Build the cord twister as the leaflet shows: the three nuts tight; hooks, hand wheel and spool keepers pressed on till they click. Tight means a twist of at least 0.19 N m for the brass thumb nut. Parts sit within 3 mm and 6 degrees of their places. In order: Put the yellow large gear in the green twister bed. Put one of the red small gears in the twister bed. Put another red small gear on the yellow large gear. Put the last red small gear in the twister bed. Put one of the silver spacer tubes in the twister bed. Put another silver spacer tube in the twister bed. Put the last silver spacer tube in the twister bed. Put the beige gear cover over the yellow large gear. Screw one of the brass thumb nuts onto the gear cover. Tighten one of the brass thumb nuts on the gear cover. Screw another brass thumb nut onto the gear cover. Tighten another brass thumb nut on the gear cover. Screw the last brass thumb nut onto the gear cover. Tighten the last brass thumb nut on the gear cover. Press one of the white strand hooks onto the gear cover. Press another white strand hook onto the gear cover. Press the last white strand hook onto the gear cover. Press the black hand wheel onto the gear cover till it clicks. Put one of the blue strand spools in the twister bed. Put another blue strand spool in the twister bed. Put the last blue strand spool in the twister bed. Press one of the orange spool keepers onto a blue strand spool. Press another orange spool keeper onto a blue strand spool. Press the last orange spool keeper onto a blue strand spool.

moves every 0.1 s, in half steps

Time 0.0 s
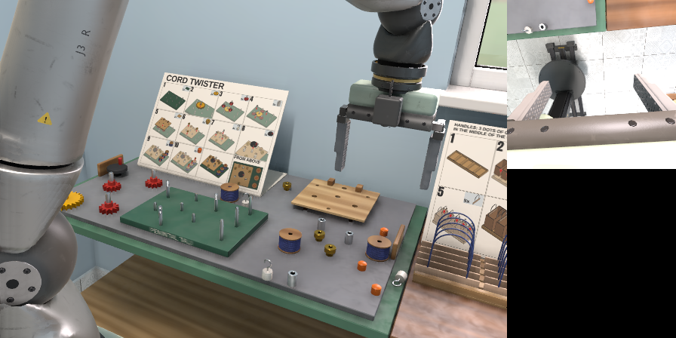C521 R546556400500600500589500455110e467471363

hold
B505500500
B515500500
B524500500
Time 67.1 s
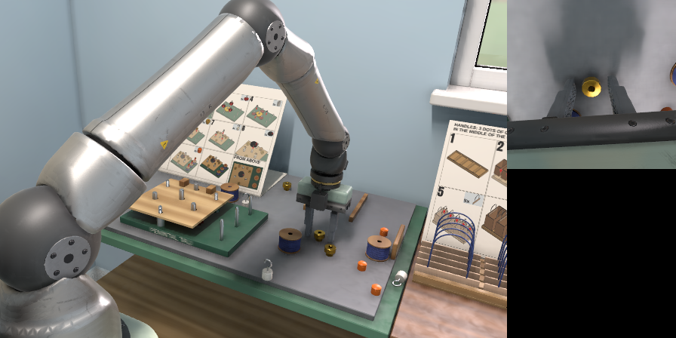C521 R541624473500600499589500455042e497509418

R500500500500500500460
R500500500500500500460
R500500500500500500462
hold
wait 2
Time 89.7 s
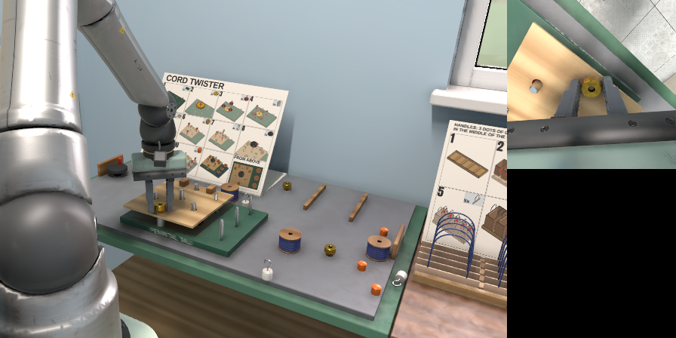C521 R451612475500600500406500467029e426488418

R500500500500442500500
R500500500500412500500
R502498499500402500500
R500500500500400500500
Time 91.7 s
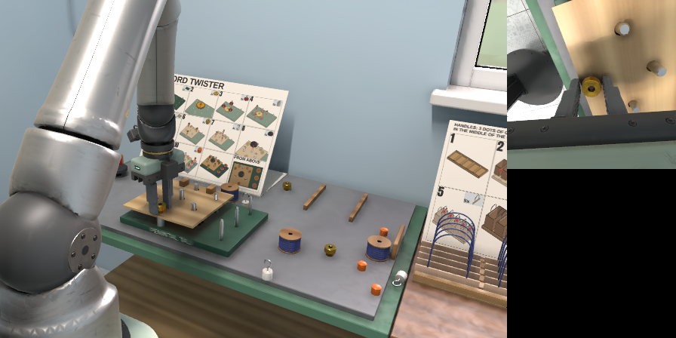C521 R451612475501600500553499584029e461487415

R498500501500400500500
R502500499500398500500
R500500500498398501500
R500500500498416501500
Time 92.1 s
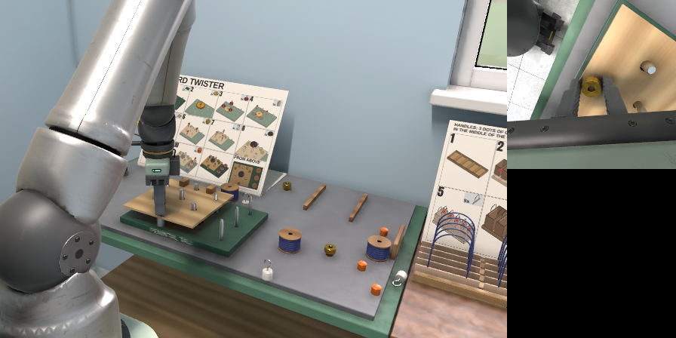C521 R451612475501600500479500598029e469489415

R500498500500456500500
R500498500500488500471
hold
hold
R500500500
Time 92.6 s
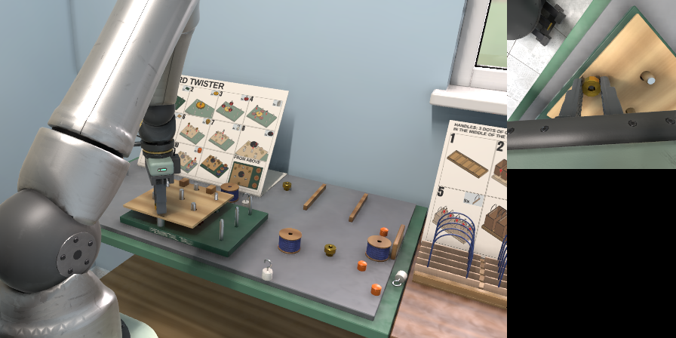C521 R451612475501600500468500595022e471489414

R500500500500518500500
R500500500502560499500
R500500500502594499500
R500500500500606500500
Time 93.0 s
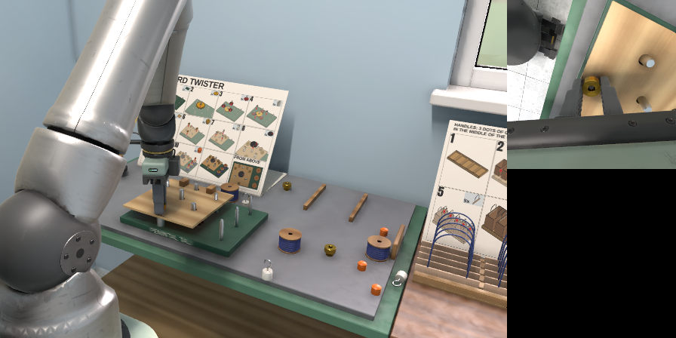C521 R451612475501600500509500600022e467488415

R500500500502606499500
R500500500502606499500
R500500500502606499500
R500500500502606499500
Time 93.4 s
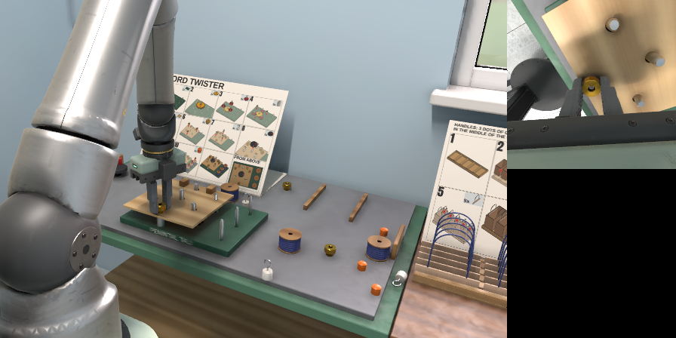C521 R451612475501600499579500561022e458486415

R500500500502606499500
R500500500502606499500
R500500500502606499500
R500500500502606499500
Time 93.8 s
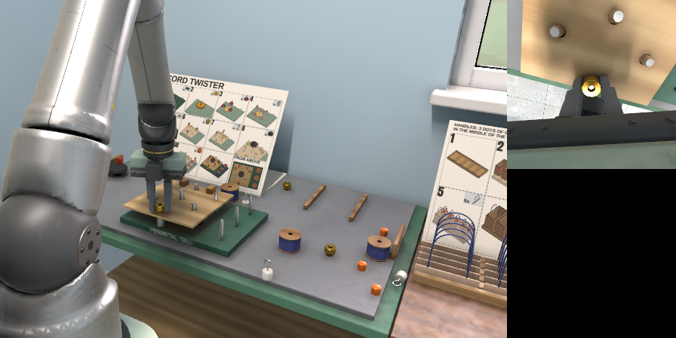C521 R451612475500600499598500482022e451485416

R500500500502606499500
R500500500500606500500
R500500500499606498500
R500500500499608498500
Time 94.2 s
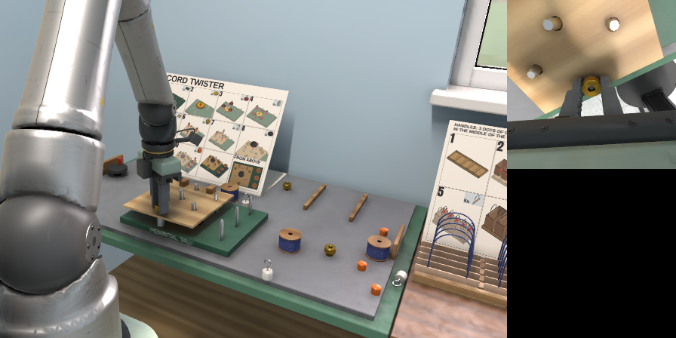C521 R451612475500600499555499417023e443485416

R500500500502610499500
R500500500502610499500
R500500500500608500500
R500502500500608500500
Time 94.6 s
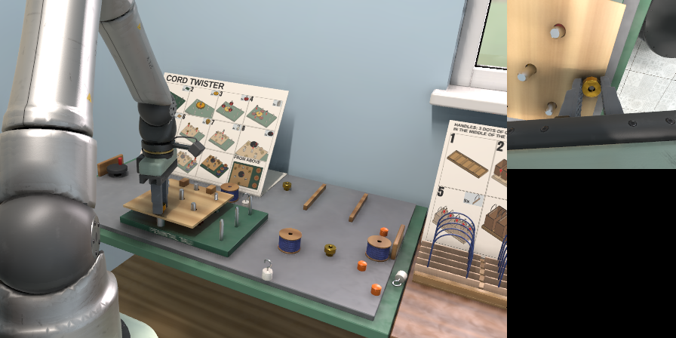C521 R451612475500600500475500403024e436486417

R500502500500590500500
R500500500500548500500
hold
hold
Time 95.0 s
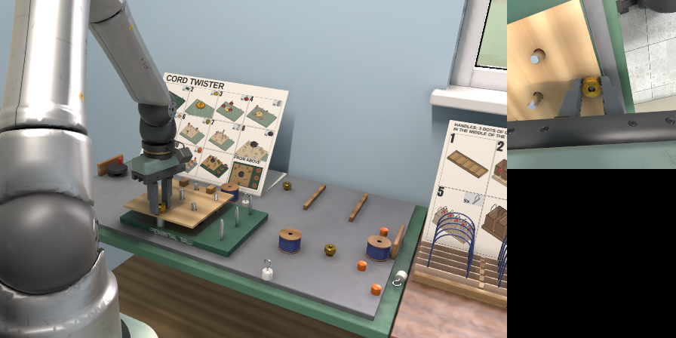C521 R451612475500600500438500422024e432486417

R500500500500500500515
R500500500500500500506
hold
hold
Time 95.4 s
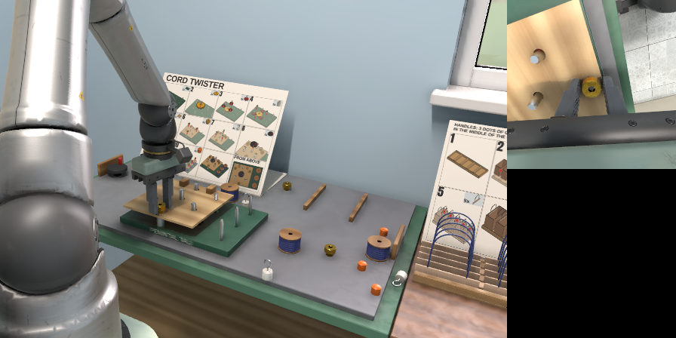C521 R451612475500600500437500422030e432486417

hold
R503482501500498500500
R507460500500496500500
R538458492500480500500
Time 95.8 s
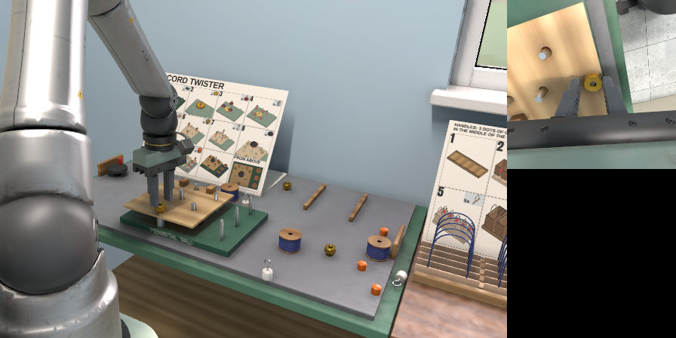C521 R453606475500600501441500420030e432484414

R577470486499458498500
R602484481499446498500
R607494480500442500513
R608500479498440501500
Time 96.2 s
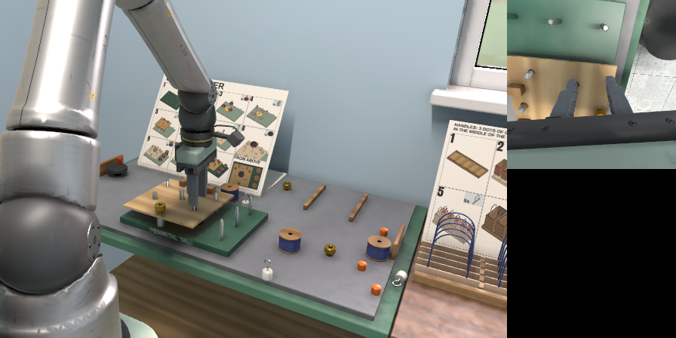C521 R475603471500600500478500402043e444482412

R608500479498440501500
R608500479500440500500
R608500479500440500500
R608500479500440500500
